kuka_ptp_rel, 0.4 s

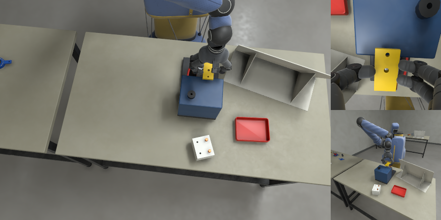R joints 136 12 -112 111 -63 37 -72, 614 85 195, 0 0 -100, -15 -99 0, 40, tips 0 -31 158, 15 31 160, -15 31 160. Torso joints 495. Base. Camera 1124 -106 1192, -32 0 -95, 3 100 -1

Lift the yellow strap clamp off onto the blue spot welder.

PTP_REL {A1 -1.52, A2 -2.82, A3 -3.49, A4 -8.12, A5 -0.23, A6 1.05, A7 -6.25}
GRIP(24.8)
